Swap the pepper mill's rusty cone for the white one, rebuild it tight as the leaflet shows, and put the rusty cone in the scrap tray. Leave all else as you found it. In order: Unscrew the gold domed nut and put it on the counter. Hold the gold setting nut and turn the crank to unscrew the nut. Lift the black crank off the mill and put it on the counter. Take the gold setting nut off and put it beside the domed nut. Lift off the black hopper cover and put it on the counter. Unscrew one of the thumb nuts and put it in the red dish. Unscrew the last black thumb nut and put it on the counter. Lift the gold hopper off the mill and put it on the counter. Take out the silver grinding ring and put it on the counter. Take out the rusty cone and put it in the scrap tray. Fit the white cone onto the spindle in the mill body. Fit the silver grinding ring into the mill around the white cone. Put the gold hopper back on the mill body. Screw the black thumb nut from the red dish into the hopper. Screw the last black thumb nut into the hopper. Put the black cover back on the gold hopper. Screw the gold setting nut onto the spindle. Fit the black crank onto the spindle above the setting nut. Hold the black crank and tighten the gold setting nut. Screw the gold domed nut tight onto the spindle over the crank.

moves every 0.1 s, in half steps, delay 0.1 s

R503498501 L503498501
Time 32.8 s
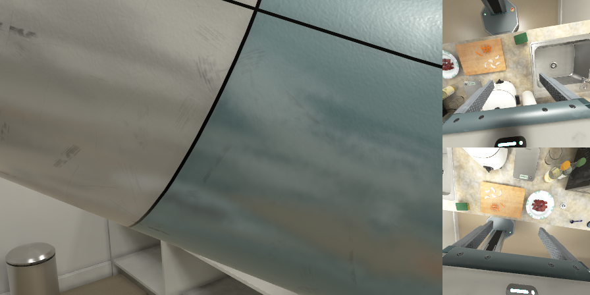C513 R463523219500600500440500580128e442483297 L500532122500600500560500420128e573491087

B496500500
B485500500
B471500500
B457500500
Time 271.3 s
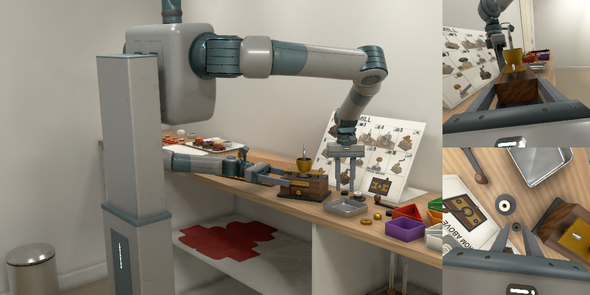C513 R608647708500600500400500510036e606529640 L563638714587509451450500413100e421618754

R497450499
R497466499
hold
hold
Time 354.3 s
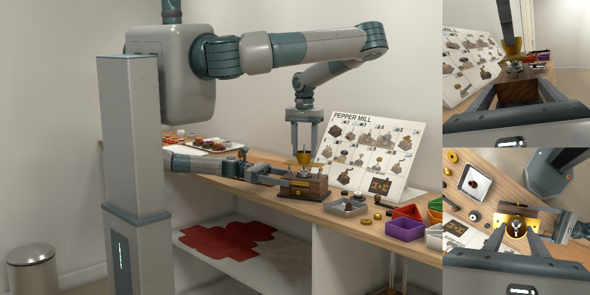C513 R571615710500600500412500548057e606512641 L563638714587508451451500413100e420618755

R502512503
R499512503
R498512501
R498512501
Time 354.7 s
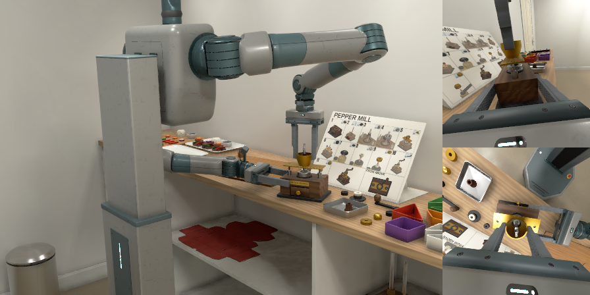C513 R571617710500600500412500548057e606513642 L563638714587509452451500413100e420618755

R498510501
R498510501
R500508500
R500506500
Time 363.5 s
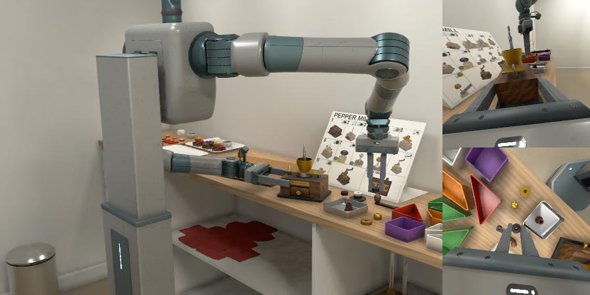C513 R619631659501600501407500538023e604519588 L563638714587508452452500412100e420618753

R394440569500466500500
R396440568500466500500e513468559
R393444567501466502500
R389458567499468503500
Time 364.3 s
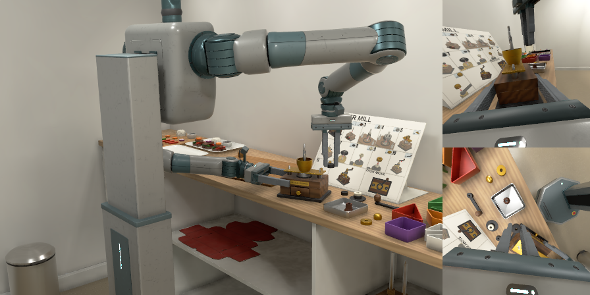C513 R588617680500600500400500505023e608512608 L563638714587508452452500413100e420618753

R377490572501468502500e495498629
R393492570501472502500
R411496566501476502500
R426498565501480502500
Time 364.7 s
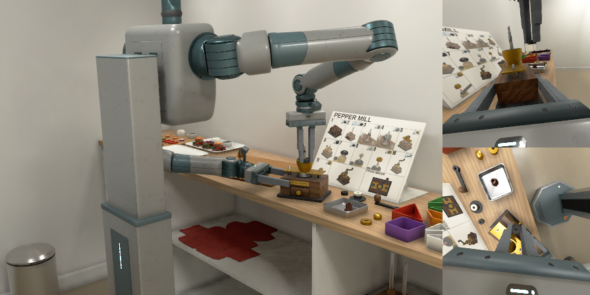C513 R567615693500600500401500485023e608512628 L563638714587508452452500412100e420618755

R437502568500480500500
R459512583500478500500
R483522597502478499500
R501528582503482501500
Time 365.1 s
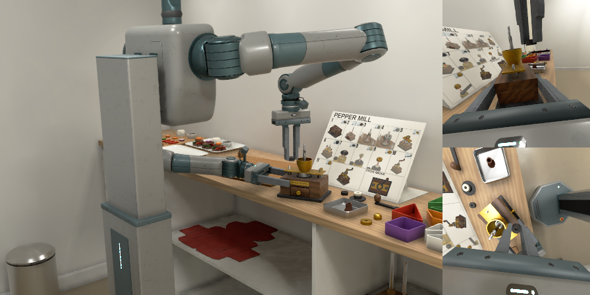C513 R557616704500600499403500474023e605513644 L563638714587508452451500413100e420618755

R506528556503486501500
R508524530502490499500
R506522515502492499500
R504516507
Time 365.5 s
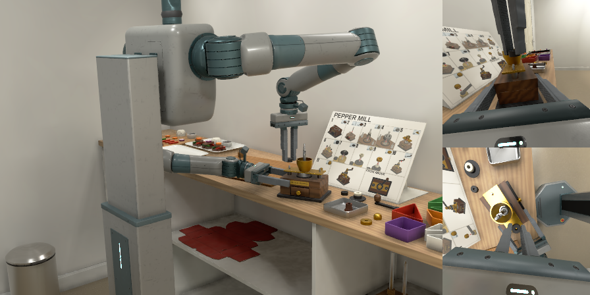C513 R558620715500600500406500466023e603516653 L563638714587508452451500413100e420618755

hold
R501502502
hold
hold
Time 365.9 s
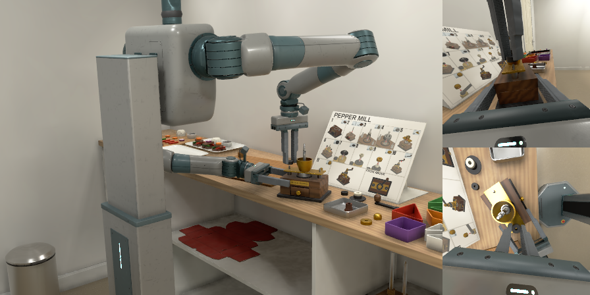C513 R559622716500600500407500464023e603518654 L563638714587508451451500413100e420618755

hold
hold
R499500498
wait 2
R499500498
R498502497
hold
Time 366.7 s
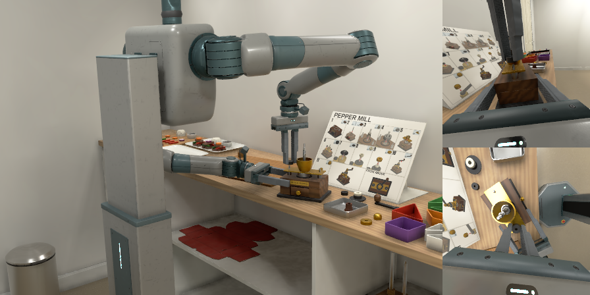C513 R559622716500600500407500464023e603518654 L563638714587508451451500413100e421618755

R496504498
R497506499
R497508499
R497508499
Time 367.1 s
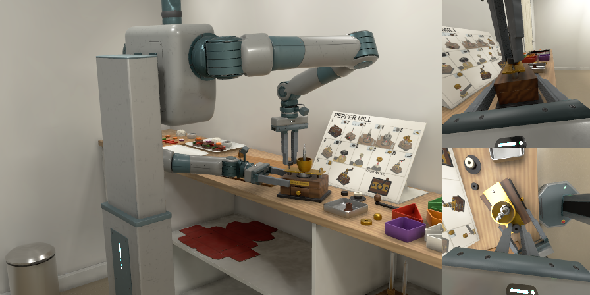C513 R558623716500600500407500464023e603519654 L563638714587508451451500413100e420618755

R497508499
R499510498
R498514497
R498516497
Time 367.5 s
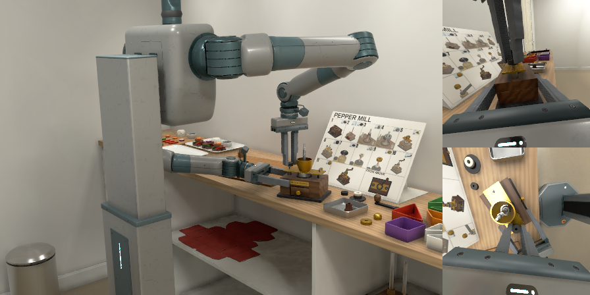C513 R558624716500600500407500464023e603519654 L563638714587508451451500413100e421618755

R498518497
R498520497
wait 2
R498514497
R498510497
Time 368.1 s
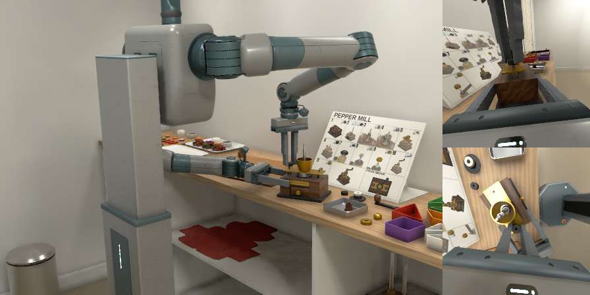C513 R558624716500600501407501464023e603519654 L563638714587508451451500413100e421618755

R498506497
R496502498
R497500499
hold
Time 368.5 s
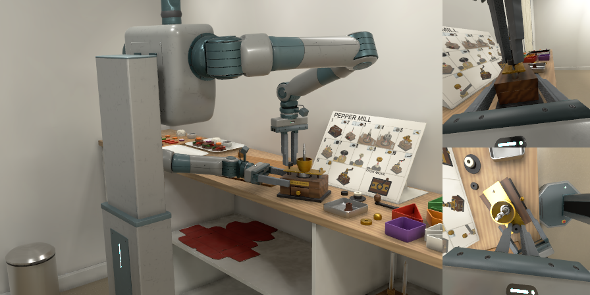C513 R558624716500600501407501464023e603519654 L563638714587509451451500413100e421618755

R497502499
R497504499
hold
R499506498
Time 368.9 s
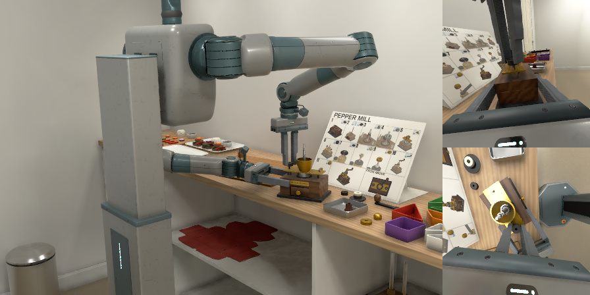C513 R558624716500600500407500464023e602519654 L563638714587509451451500413100e421618755

hold
R498504497
hold
hold
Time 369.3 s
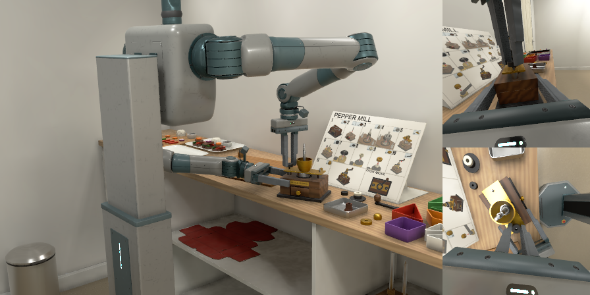C513 R558625716500600500407500464023e602520654 L563638714587509451451500413100e420618755

hold
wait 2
R499500498
R499502498
R499504498
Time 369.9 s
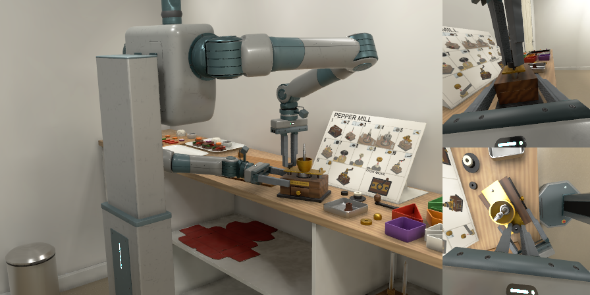C513 R558625716500600500407500464023e602520654 L563638714587509452451500413100e420618755

R499504498
R499504498
R499504498
hold
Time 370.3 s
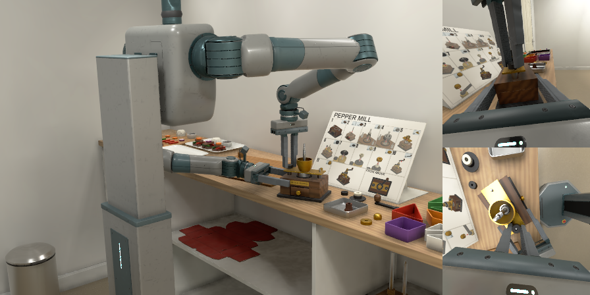C513 R558626716500600500407500464023e602521654 L563638714587509452451500413100e420618756

hold
R499502498498538501500e499502503
R500502496498574501500
R500502496498606501500
R500502496500618500500
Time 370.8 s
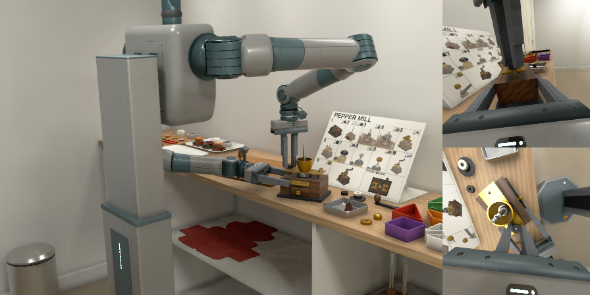C513 R558626716500600500403500478023e602521654 L563638714587509451451500413100e421618755

R500502496500622500500
R500502496500624500500
R500502496498624501500
R500502496498624501500
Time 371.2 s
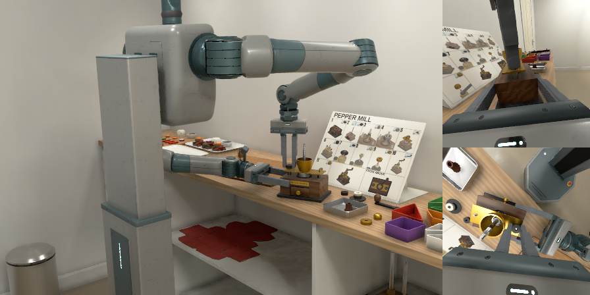C513 R558626716500600500408500540023e603525653 L563638714587509451451500413100e420618755

R500502496500624500500e501524490
R500502496500624500500
R500502496500624500500
R500502496500624500500
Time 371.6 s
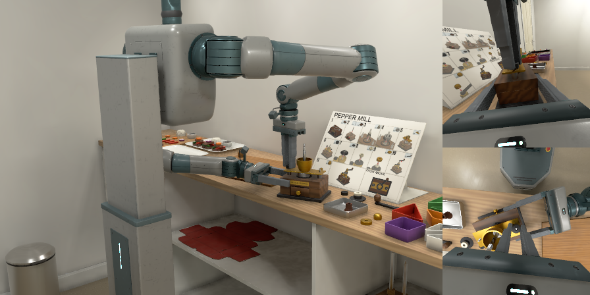C513 R558626716500600500452500588023e603529651 L563638714587508452451500413100e420618755

R500502496500624500500
R500502496501626502500e499528487
R500502496501626502500
R500502496500626500500
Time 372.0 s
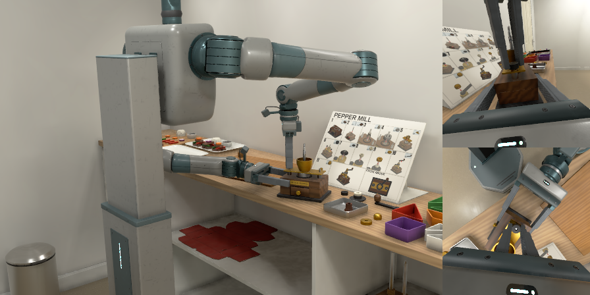C513 R558626717500600500517500599023e603533649 L563638714587508452451500413100e420618755

R502502495500624500500
R502502495500624500500
R502502495500624500500e498530488
R502502495500624500500e498528488
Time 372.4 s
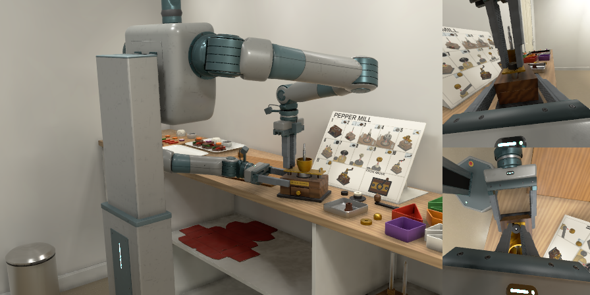C513 R558626717500600500575500567023e603538648 L563638714587508452451500413100e420618754

R500502496500624500500e497528490
R500502496500624500500
R500502496500626500500
R500502496500626500500
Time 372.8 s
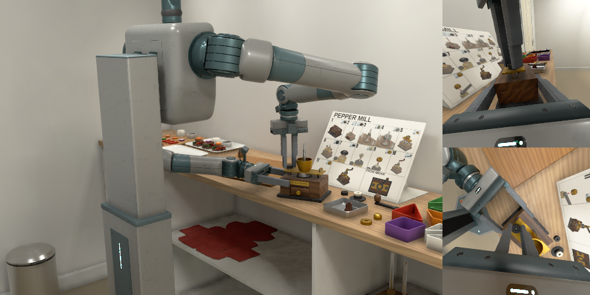C513 R558626717500600500600500507023e602542646 L563638714587508452451500413100e420618754

R500502496501626502500
R500502496501624502500e494532490
R500502496500624500500
R500500496500624500500
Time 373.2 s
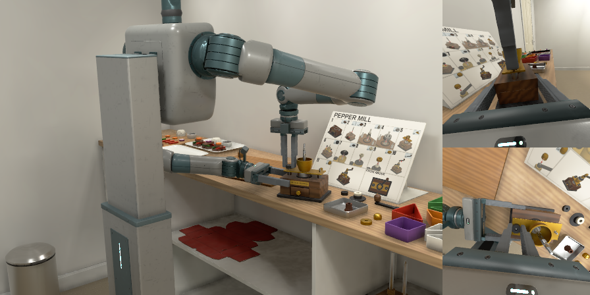C513 R558626717500600500582500443023e601547644 L563638714587508452451500413100e420618754

R500500496501624502500
R500502496501624502500
R500502496501624502500e490534490
R500502496501624502500e490532490
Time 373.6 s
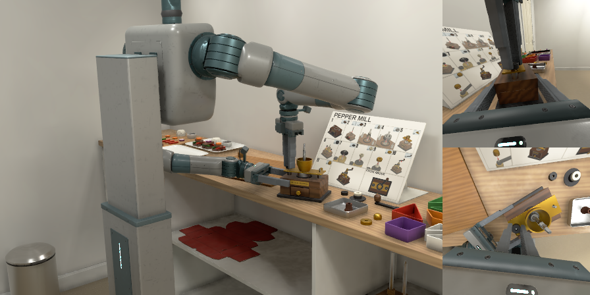C513 R558626717501600500530500404023e600552643 L563638714587508452451500413100e420618755

R498502497500626500500
R498502497500620500500
R498502497500588500500
hold
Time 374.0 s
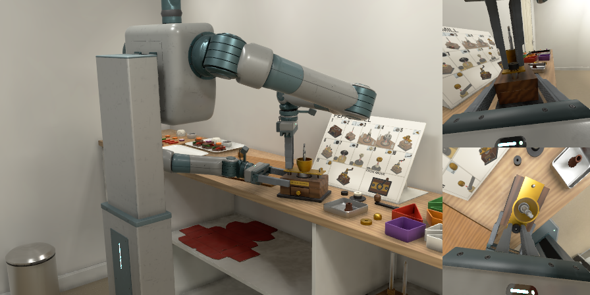C513 R558626717500600500464500407023e598557642 L563638714587508452451500413100e420618754

R499502498500522500500
hold
hold
hold
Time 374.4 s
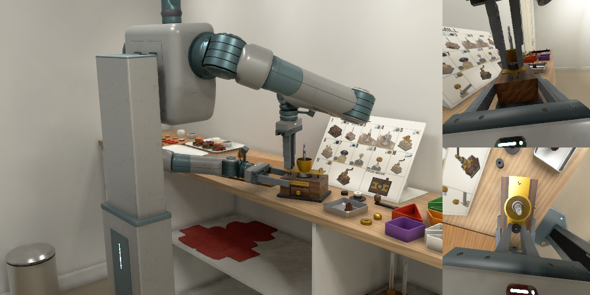C513 R558626716500600500445500417023e598560642 L563638714587509452451500413100e420618755

hold
R498502497500500500514
R498502497500500500507
R499500498501492502500
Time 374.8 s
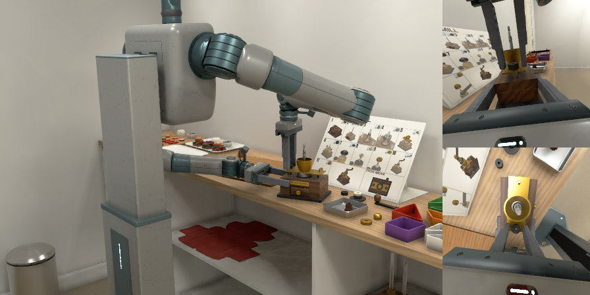C513 R558627716500600500444500417036e597560642 L563638714587508451451500413100e420618754

R499498498500456500500
R499498498500412500500e510470506
R497498499500376500500e514458508
R498496501500360500500e515454510
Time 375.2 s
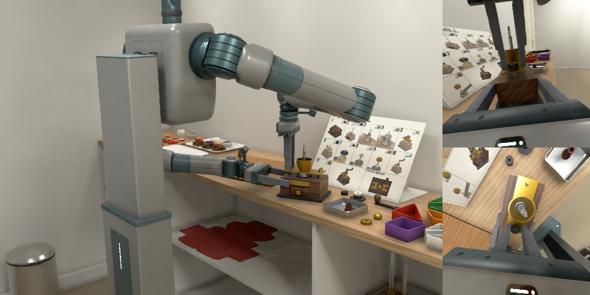C513 R558627716500600500461500408030e598559642 L563638714587508451451500413100e420618754

R498498501500354500500e513456511
R499498498500352500500e513458511
R499498498500350500500e510460510
R499498498500350500500e509460511
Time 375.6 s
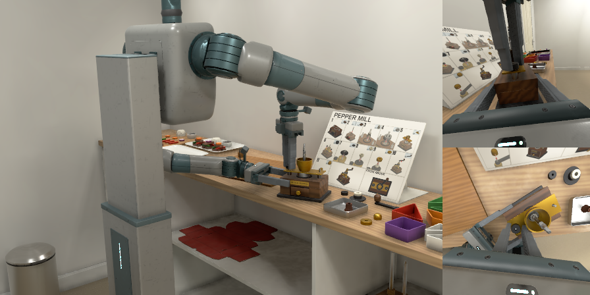C513 R558627716500600500545500411030e600551643 L563638714587508451451500413100e420618754

R499498498500350500500e509460511
R497498499500352500500e508462514
R497498499500352500500e506462515
R497496499500352500500
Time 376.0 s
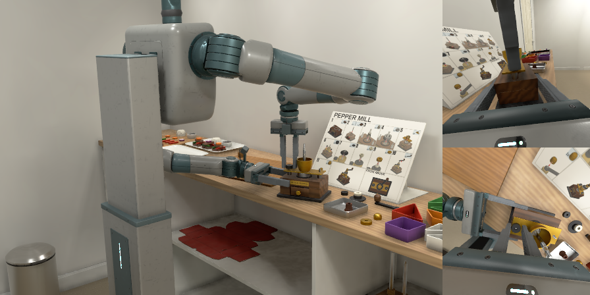C513 R558627716500600500596500471030e602545645 L563638714587508451451500413100e420618754

R499498498500350500500
R500498500500350500500
R500498500500350500500
R498498501500350500500e503462517
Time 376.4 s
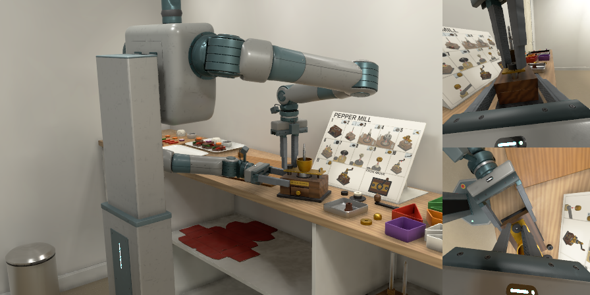C513 R558627716500600500587500549030e603540647 L563638714587508451451500413100e420618754

R497498499500350500500e501462518
R499498498500350500500e501462518
R499498498502352499500e501466513
R499498498502352499500e499468514
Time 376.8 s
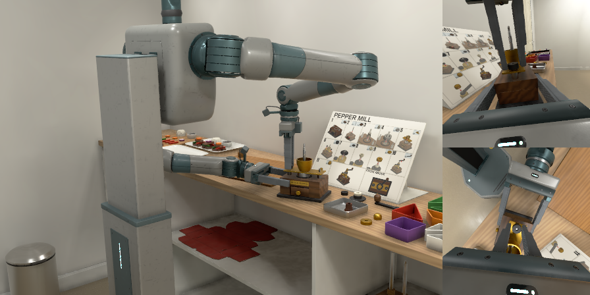C513 R558627716500600500534500594030e603534649 L563638714587508451451500413100e421618755

R499498498500352500500e499468514
R499498498500350500500e499468514
R499500498500350500500
R500498500500350500500
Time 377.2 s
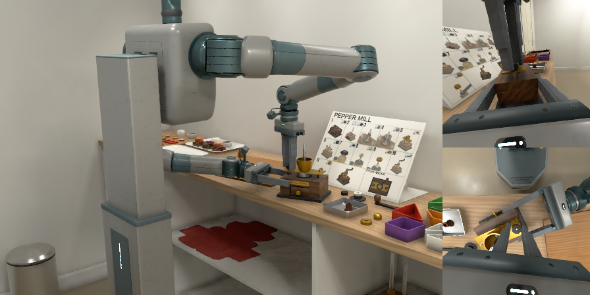C513 R558627716500600500455500590030e603529651 L563638714587508451451500413100e421618755

R499498498500350500500
R497496499500350500500
R497498499500350500500e498468513
R497498499500358500500e495470516
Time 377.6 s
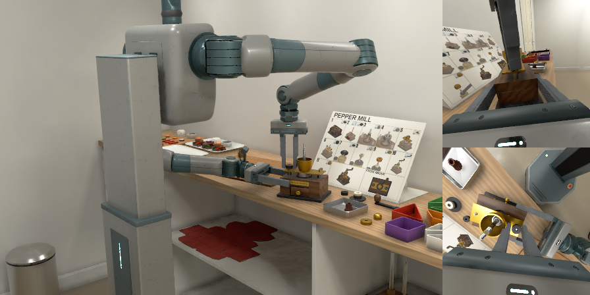C513 R558627716500600500404500529030e603524653 L563638714587508451451500413100e421618755

R500498500500396500500e497476511
R499498498500440500500
hold
R499498498500492500480
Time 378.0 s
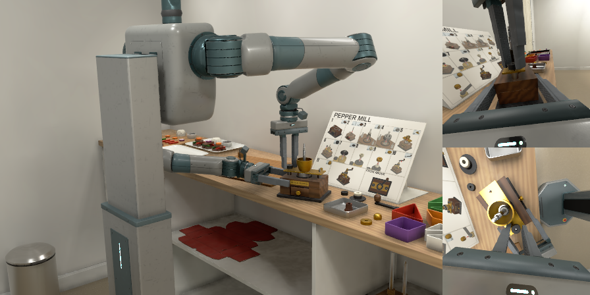C513 R558627716500600500406500466030e602520655 L563638714587508451451500413100e421618755

hold
hold
hold
R499500498500508500500
R499500498500544500500
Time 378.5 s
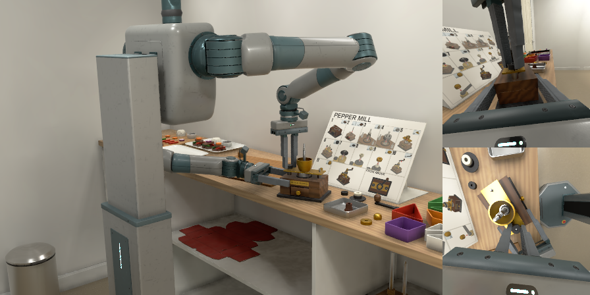C513 R558626716500600500407500464024e602520655 L563638714587508451451500413100e420618754

R499500498500588500500
R499500498500624500500
R501500497500642500500e504528486
R501500497500648500500e504528486
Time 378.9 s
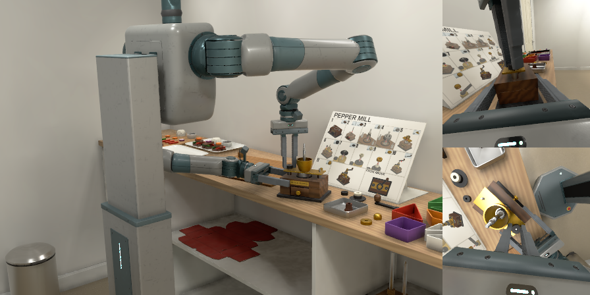C513 R558626716500600500400500499024e602523654 L563638714587508451451500413100e420618755

R501498497500648500500e502528487
R501498497500648500500e503530485
R502498499500650500500e503532485
R501498497500650500500e501532486
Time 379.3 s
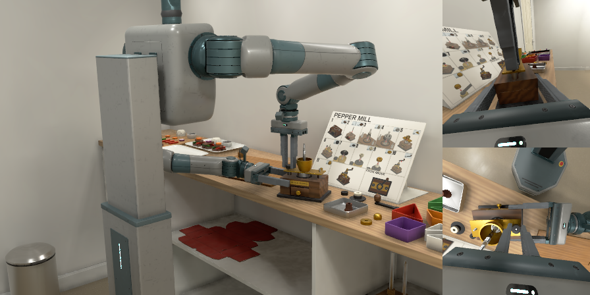C513 R558627716500600500423500563024e603527652 L563638714587508451451500413100e421618755

R501500497500650500500e501532486
R501500497500650500500
R501500497500650500500
R501500497500650500500
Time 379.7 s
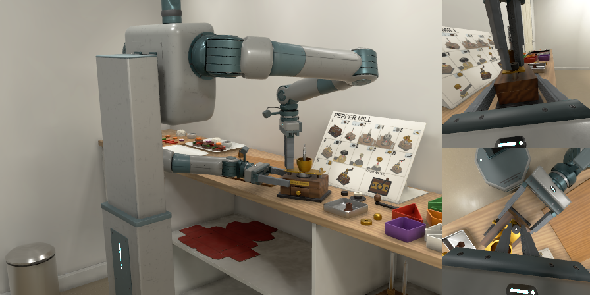C513 R558627717500600500492500600024e603532650 L563638714587508451451500413100e421618754

R502500495500650500500
R502500495500650500500e498534488
R502500495500650500500e498532488
R501500493500650500500
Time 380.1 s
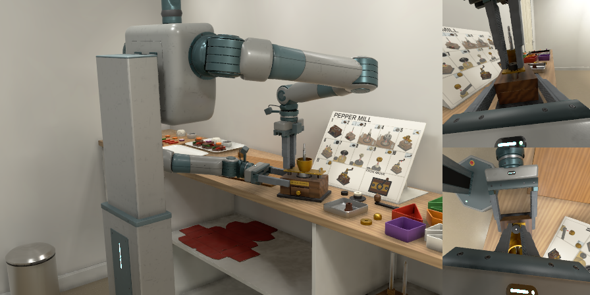C513 R558627717500600501574500567024e603538648 L563638714587508451451500413100e420618754

R499500494498650501500
R499500494498650501500
R499500494498650501500
R498500497498650501500e492536491
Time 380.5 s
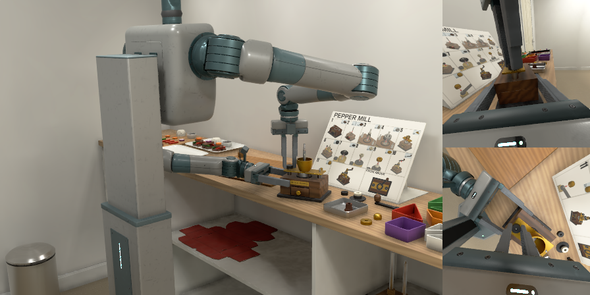C513 R558627717500600501600500492023e602543645 L563638714587508452451500413100e420618755

R498500497498650501500
R500500496498650501500
R500500496500648500500
R500500496500648500500e489540488
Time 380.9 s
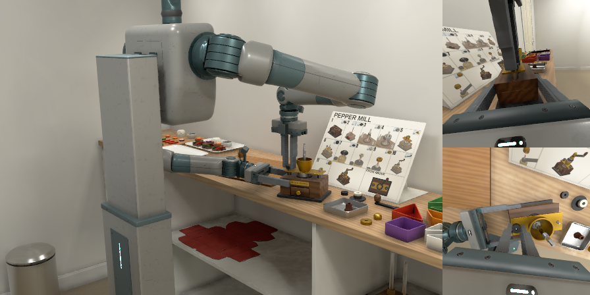C513 R558627717500600500563500422023e601549644 L563638714587509452451500413100e420618755

R501500497500650500500e489540488
R501500497500650500500e487540489
R501500497500642500500e487542489
R500500496500604500500e491532492
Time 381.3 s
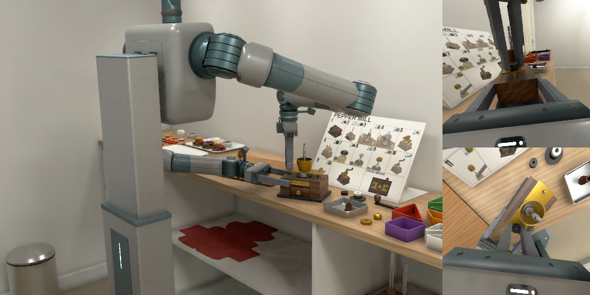C513 R558627717500600500498500400023e599555643 L563638714587508451451500413100e420618754

R500500496500562500500
hold
hold
hold
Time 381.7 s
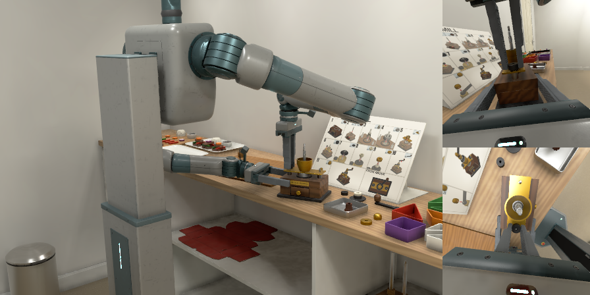C513 R558627717500600500445500416023e598559642 L563638714587508452451500413100e421618755

hold
hold
R501500497500498500514
R501500497500498500507
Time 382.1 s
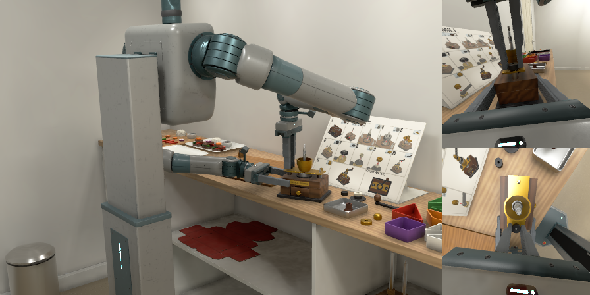C513 R558627717500600500444500417023e598559642 L563638714587508452451500413100e421618755

R499500498
hold
R497498499500492500500
R497498499500454500500
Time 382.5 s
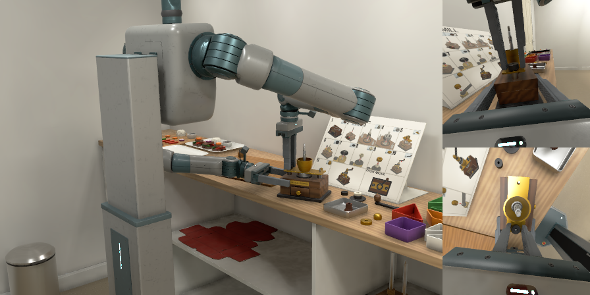C513 R558627716500600500444500417030e598560641 L563638714587509452451500413100e420618755

R497498499500412500500
R497498499500376500500e512462509
R499498498500360500500e513456511
R499498498500354500500e513454511
